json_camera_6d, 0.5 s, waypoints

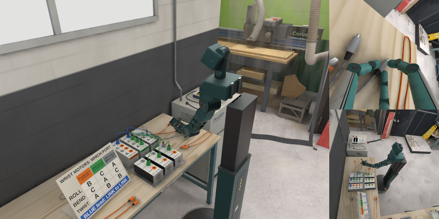R 210 207 2173, 73 48 49, 51 9 -85, 20, tips 0 -18 152, 16 9 153, -16 9 152. Base. Camera 1252, -2 -88 -48
{"arm": {"position": [0.210, 0.207, 2.173], "rotation": [0.448, -0.875, 0.181, 0.512, 0.086, -0.855], "gripper": 0.020, "thumb": [0.000, -0.018, 0.152], "index": [0.016, 0.009, 0.153], "middle": [-0.016, 0.009, 0.152]}, "base": [0.000, 0.000, 0.000]}

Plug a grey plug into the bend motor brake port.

{"arm": {"position": [0.211, 0.209, 2.172], "rotation": [0.447, -0.876, 0.181, 0.512, 0.085, -0.855], "gripper": 0.021, "thumb": [0.000, -0.019, 0.152], "index": [0.016, 0.009, 0.153], "middle": [-0.016, 0.009, 0.153]}, "base": [0.000, 0.000, 0.000]}
